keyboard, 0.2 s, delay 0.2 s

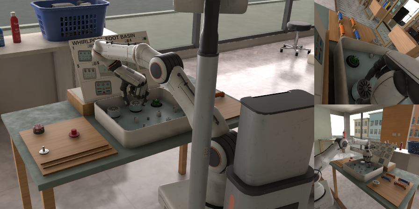R -89 700 1539, 4 100 -1, 99 -4 -10, 33, tips 21 29 177, 21 103 178, 9 64 89, -14 61 79, -31 59 72. Base. Camera 754, 1 42 91, 100 -2 0

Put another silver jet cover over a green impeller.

> r6 q17 z6 thumb 0 -4 0 index 0 3 0 middle 0 -1 3 ring 0 0 1 little 0 -1 1
